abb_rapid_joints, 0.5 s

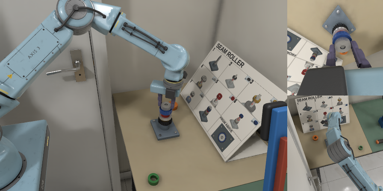R joints -35 55 -43 83 21 70 86, 645 114 132, 0 0 -100, -84 54 0, 36. Torso joints 541. Base. Camera 384 -504 668, 20 78 -60, 97 -24 0
MoveAbsJ [-35.2,54.5,-43.4,82.7,21.3,69.6,86.3], vmax, fine, tool0;
g_MoveTo 36.1;
Set_torso [541.3];
Set_base [0.0,0.0,0.0];

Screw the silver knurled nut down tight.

MoveAbsJ [-35.4,54.5,-43.6,82.7,21.3,69.8,86.8], vmax, fine, tool0;
g_MoveTo 51.3;
